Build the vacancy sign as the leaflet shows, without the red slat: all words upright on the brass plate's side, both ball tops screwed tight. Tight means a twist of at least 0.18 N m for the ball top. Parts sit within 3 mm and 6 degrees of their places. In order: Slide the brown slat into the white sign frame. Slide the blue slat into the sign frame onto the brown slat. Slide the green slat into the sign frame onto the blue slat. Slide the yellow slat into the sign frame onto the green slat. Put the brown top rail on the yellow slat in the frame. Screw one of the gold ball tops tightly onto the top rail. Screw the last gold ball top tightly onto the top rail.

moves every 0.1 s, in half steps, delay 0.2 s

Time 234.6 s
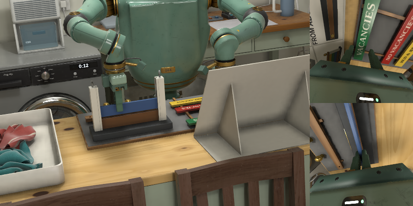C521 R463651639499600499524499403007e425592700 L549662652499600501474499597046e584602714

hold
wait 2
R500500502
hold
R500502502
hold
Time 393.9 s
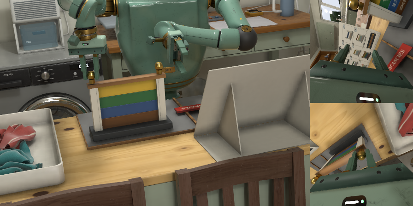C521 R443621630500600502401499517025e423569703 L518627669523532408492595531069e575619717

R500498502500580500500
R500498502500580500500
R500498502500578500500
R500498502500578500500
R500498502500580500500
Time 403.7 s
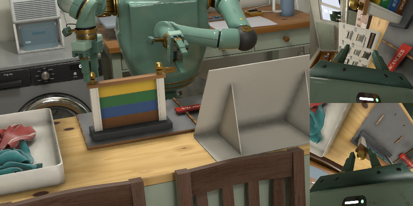C521 R440621633501600500532499595039e423570702 L518627669523532408492595531069e575619717

R500498500500382500500
R500498500500380500500
R500498502500380500500
R502500502500382500500
R500500502500382500500
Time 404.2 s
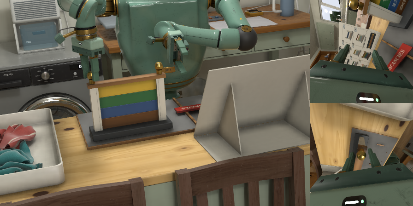C521 R441621630500600502428499569039e423569702 L518627669523532408492595531069e575619717

R500500502500380500500
R500498500500408498500
R500498500500456498500
R500498502500488500500
hold
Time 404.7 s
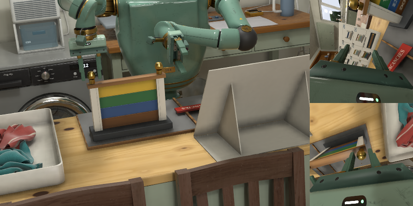C521 R444621630499600502402500481039e423569702 L518627669523532408492595531069e575619717

hold
hold
R500500500500500500496
hold
R500498502500500500496
R500498502
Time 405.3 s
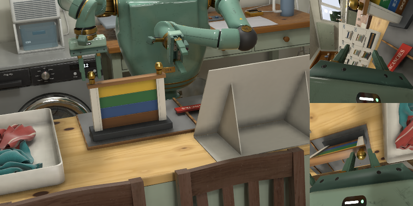C521 R444621630499600502402499479035e423569702 L518627669523532408492595531069e575619717

R500498502498502500496
hold
R500498500500500500496
hold
R500498500500500500496
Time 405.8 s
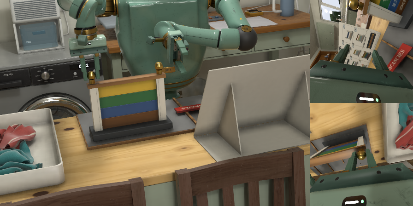C521 R444621631499600501402499479027e423569703 L518627669523532408492595531069e575619717

hold
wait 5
R500498502500518500500
R500498502500548500500
R500500502500572500500
R500500502500578500500
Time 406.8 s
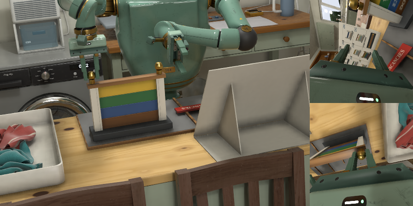C521 R444621630499600501401499484025e423569703 L518627669523532408492595531069e575619717

R500500500500578500500
R500500500500580500500
R500500500500580500500
R500498502500578500500
R500498502500578500500
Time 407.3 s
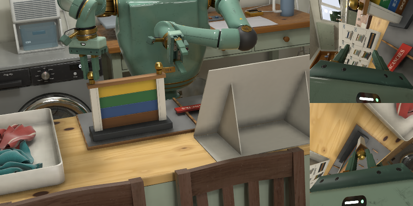C521 R442621630500600502415499553025e423569703 L518627669523532408492595531069e575619717

R500498502500580500500
R500498502500580500500
R500498502500580500500
R500498502500580500500
R500498502500578500500
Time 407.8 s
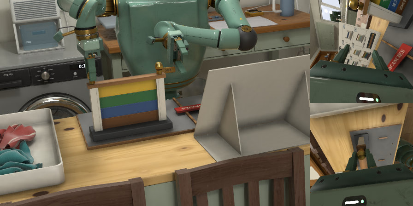C521 R440621631501600501473499596025e422570703 L518627669523532408492595531069e575619717

R500498502500578500500
R500498502500580500500
R500498502500580500500
R500498502500580500500
R500498502500578500500
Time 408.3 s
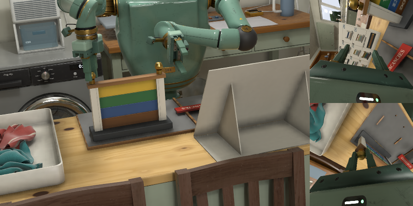C521 R440621633502600500546499589025e422570702 L518627669523532408492595531069e575619717

R500498502500578500500
R500498502500580500500
R500498502500562500500
R500498502500530500500
hold
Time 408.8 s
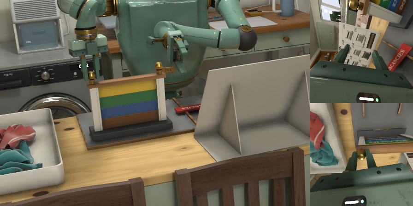C521 R441621635501600499594499534025e423571702 L518627669523532408492595531069e575619717

hold
R500498502500500500514
hold
hold
hold
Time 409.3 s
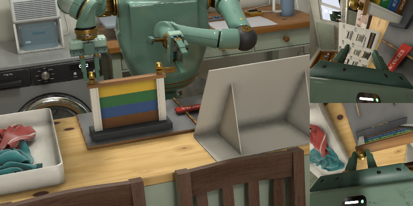C521 R441621635501600499598499521039e423571702 L518627669523532408492595531069e575619717

hold
R500500500500474500500
R500500502500426500500
R500498502500392500500
R500498500500382500500
R500498500500380500500
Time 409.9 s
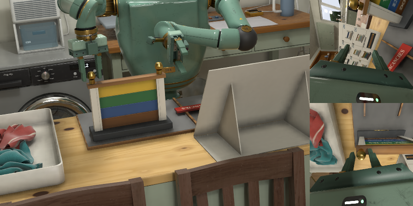C521 R441622634501600499590499544039e423571702 L518627669523532408492595531069e575619717

R500498502500380500500
R498498502500380500500
R500498502500382500500
R500498500498382500500
R500500500500380500500
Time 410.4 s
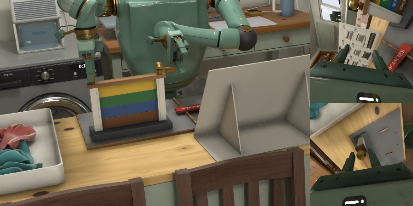C521 R440621632501600501488499599039e423570702 L518627669523532408492595531069e575619717

R500500502500380500500
R502498502500382500500
R500498500500382500500
R500498500500380500500
R500500502500406500500
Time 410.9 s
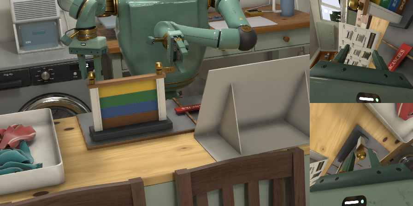C521 R442621630500600502405499532039e423569703 L518627669523532408492595531069e575619717

R500498502500456500500
hold
hold
R500500500500500500500
hold
hold
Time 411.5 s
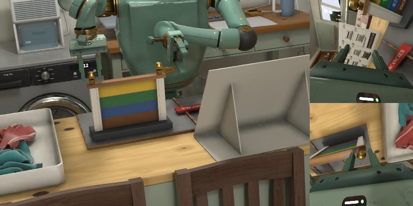C521 R444621630499600501402499480039e423569702 L518627669523532408492595531069e575619717

hold
R500498502500500500496
hold
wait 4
R500500502498500500496
hold
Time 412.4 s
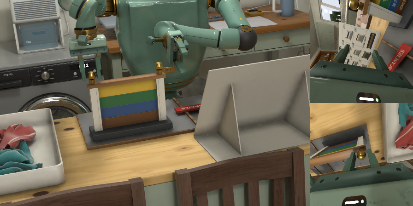C521 R444621630499600502402499479035e423569702 L518627669523532408492595531069e575619717

R500498500500500500496
hold
R500498502500500500496
hold
R500498502500500500496
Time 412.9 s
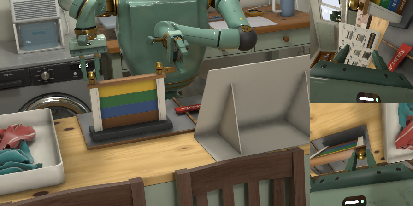C521 R444621630499600501402499479026e423569702 L518627669523532408492595531069e575619717

hold
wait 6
R500498502500518500500
R498498502500550500500
R498498502500572500500
R498498502500578500500
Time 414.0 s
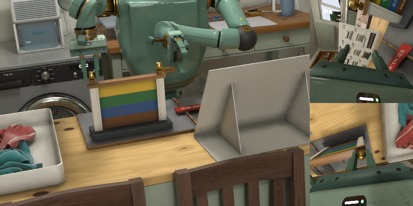C521 R444621630499600501401499484025e423569703 L518627669523532408492595531069e575619717

R500498502500580500500
R500498502500580500500
R500498502500578500500
R500498502500578500500
R500498502500580500500
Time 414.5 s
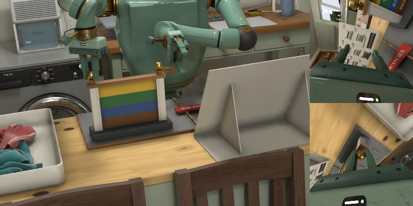C521 R442621630500600502415499553025e423569702 L518627669523532408492595531069e575619717

R500498502500580500500
R500498502500578500500
R500498502500578500500
R500498502500580500500
R500498502500580500500
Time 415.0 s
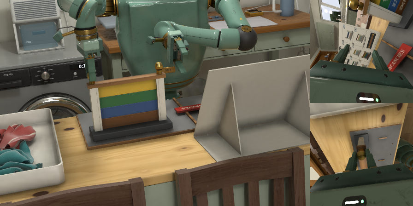C521 R440621631501600501474499596025e423570702 L518627669523532408492595531069e575619717

R500498502500580500500
R500498502500578500500
R500498502500578500500
R500498502500580500500
R500498502500470500500
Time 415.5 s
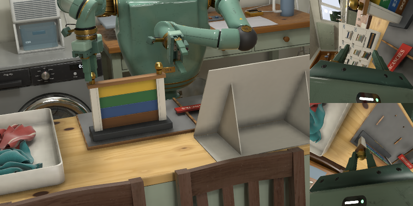C521 R440621633502600500546499589025e423570702 L518627669523532408492595531069e575619717

hold
hold
hold
hold
R500498502500500500515
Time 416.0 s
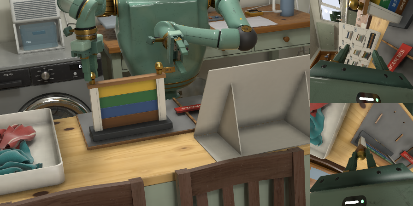C521 R440621633502600500548499588025e422570702 L518627669523532408492595531069e575619717

hold
hold
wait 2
R500500500500476500500
R500500500500430500500
R502498502500400500500
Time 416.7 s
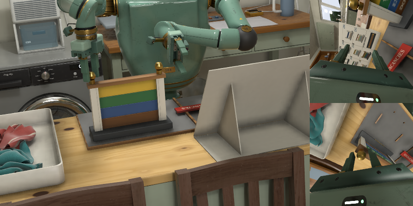C521 R440621633502600500548499588040e422570702 L518627669523532408492595531069e575619717

R502498502500390500500
R500498500500388500500
R500498500500414500500
R500498502500458500500
hold
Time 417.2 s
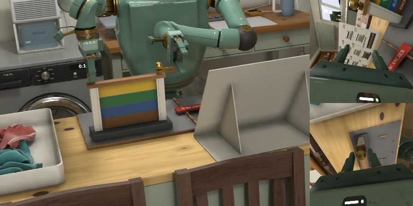C521 R440621631501600502464499593040e423570702 L518627669523532408492595531069e575619717

R500498500
hold
hold
hold
R500500502498500500496
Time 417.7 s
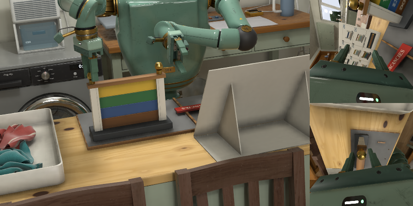C521 R441621631500600502448499585040e423570702 L518627669523532408492595531069e575619717

hold
R500498502500500500496
hold
R502498500500500500496
hold
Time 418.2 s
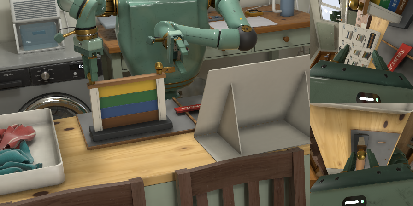C521 R441621631500600501448499585033e423570702 L518627669523532408492595531069e575619717

R500500502500500500496
hold
R500500500500500500496
hold
R500500502500500500496
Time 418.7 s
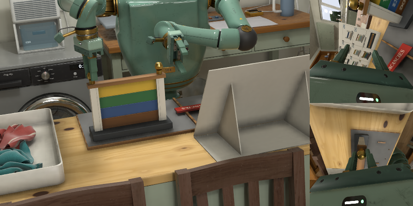C521 R441621631500600501448499585026e423570702 L518627669523532408492595531069e575619717

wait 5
R500498500
hold
hold
hold
R500498502500504500500
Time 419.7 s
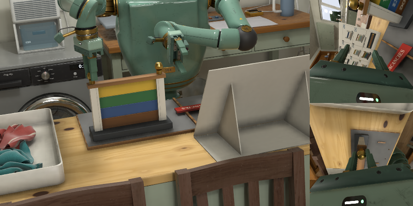C521 R441621631500600502448499585025e423570702 L518627669523532408492595531069e575619717

R500498500500514500500
R500498502500520500500
R500498502500522500500
R500498502500522500500
R500498502500522500500
R500498502500522500500
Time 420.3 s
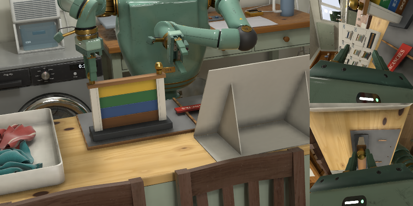C521 R441621631501600502458499591025e423570702 L518627669523532408492595531069e575619717

R500498502500522500500
R500498502500516500500
R500498500500512500500
R500498500500510500500
R500498502500508500500
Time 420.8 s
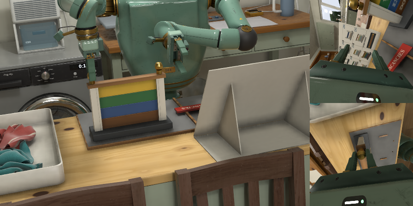C521 R441621632501600501476499597026e423570702 L518627669523532408492595531069e575619717

R500498502500508500500
R500498502500508500500
R500498500500508500500
R500498500500508500500
R500498502500498500500
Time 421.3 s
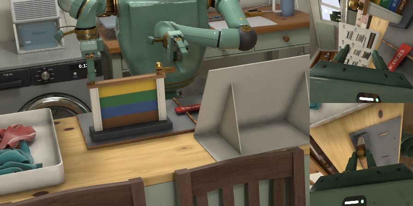C521 R440621632501600502483499599026e423570702 L518627669523532408492595531069e575619717

hold
hold
hold
hold
R500498502500500500514
hold
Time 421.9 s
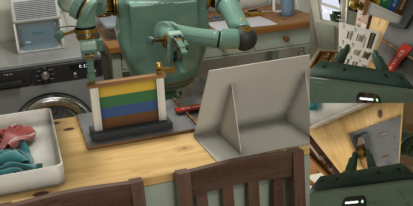C521 R440621632501600502484498599025e423570702 L518627669523532408492595531069e575619717

hold
hold
hold
R500500500500478500500
R500500500500436500500
R500498502500430500500
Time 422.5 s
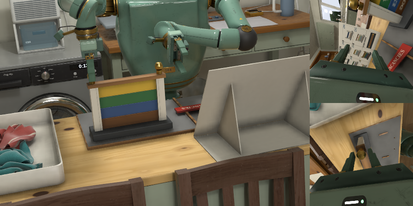C521 R440621632501600502482498598039e423570702 L518627669523532408492595531069e575619717

R500498502500462500500
hold
hold
R498498500
hold
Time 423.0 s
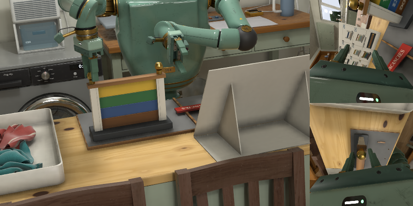C521 R441621631500600502448498585039e423570702 L518627669523532408492595531069e575619717

hold
hold
R502500502500500500461
hold
R500498502
hold
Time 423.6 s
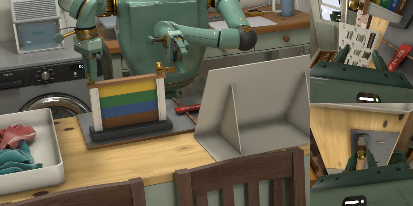C521 R441621631500600502448498585025e423570702 L518627669523532408492595531069e575619717

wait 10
R500498502500506500500
R500498502500514500500
R500498502500520500500
R500498502500520500500
R500498502500514500500
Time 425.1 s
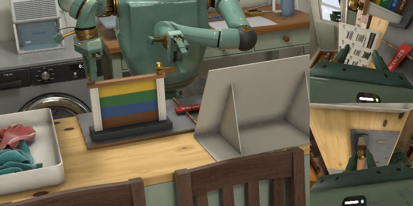C521 R441621631500600502452498588025e423570702 L518627669523532408492595531069e575619717

R500498502500510500500
R500498502500496500500
hold
hold
hold
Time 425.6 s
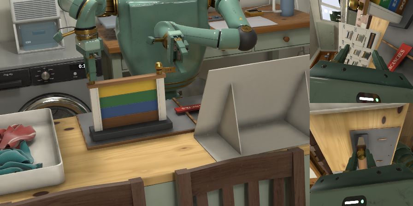C521 R441621631501600502460498591025e423570702 L518627669523532408492595531069e575619717

hold
R500498502500500500515
hold
hold
hold
hold
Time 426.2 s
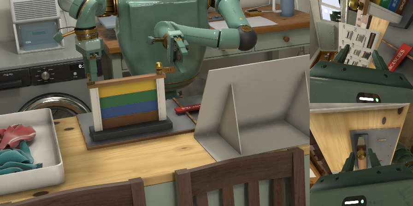C521 R441621631501600502459498591040e423570702 L518627669523532408492595531069e575619717

R500486502500500500503 L510498503500500500504
R500470502500500500508 L523496506500500500509
R500452502 L535494509
R498440506500500500514 L543494511500500500507
R494438523 L551494510e551490512
R485444539500498500518 L557492512500500500507e557484514
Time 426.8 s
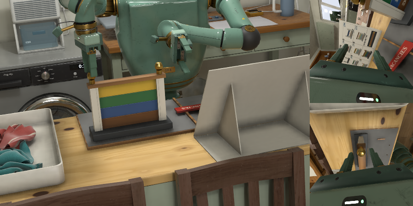C521 R440616631501600502459498591048e425567703 L522626670523532408492595531078e580619718

R476450556 L559490513e560482517
R473458566500500500513 L559492515500498500506e560482519
R475464566 L555492514e554482520
R476470558502500500507 L547494510
R481478546 L537496507
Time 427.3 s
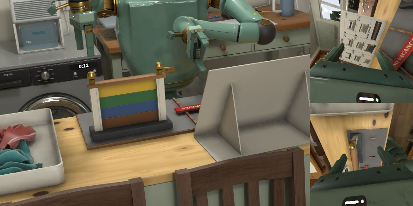C521 R436601642501600502458499591093e412557711 L537624673523532408492595531098e595615722

R488486533 L527498506
R493492517 L512498505
L504498502500500500503
R500500502
hold
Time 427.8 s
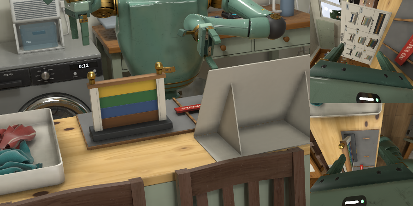C521 R432596653501600502458499591100e402554718 L546623675523532408492595531098e604612726

hold
hold
hold
hold
hold
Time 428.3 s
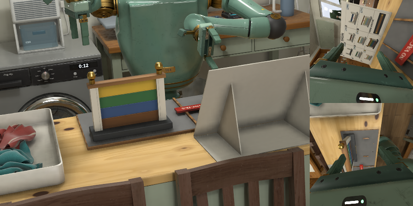C521 R432596653501600502458498591100e402554718 L546623675523532408492595531101e604612726

hold
hold
hold
hold
hold
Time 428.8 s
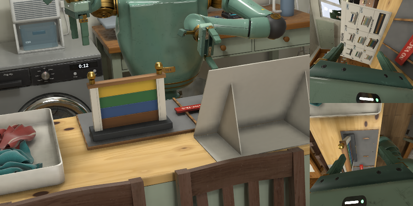C521 R432596653501600502458498591100e402554718 L546624675523532408492595531101e604612726

done
